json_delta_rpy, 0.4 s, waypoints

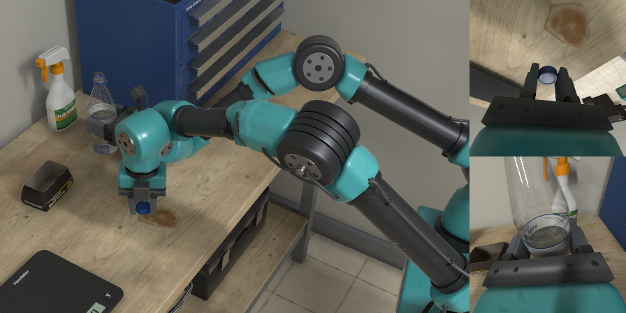R 918 -39 114, 99 -15 1, -15 -99 0, 60. L 716 174 93, 0 1 -100, -94 -35 -1, 31. Camera 249 1160 1172, 20 -73 -65, -95 -32 6

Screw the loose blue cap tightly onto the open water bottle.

{"right": {"position": {"x": -112.8, "y": -39.2, "z": 1.5}, "rotation": {"roll": -0.1, "pitch": 0.1, "yaw": -7.4}, "grip": 0.58}, "left": {"position": {"x": -28.7, "y": -100.5, "z": 116.2}, "rotation": {"roll": 0.2, "pitch": -0.2, "yaw": -11.2}, "grip": 0.26}}
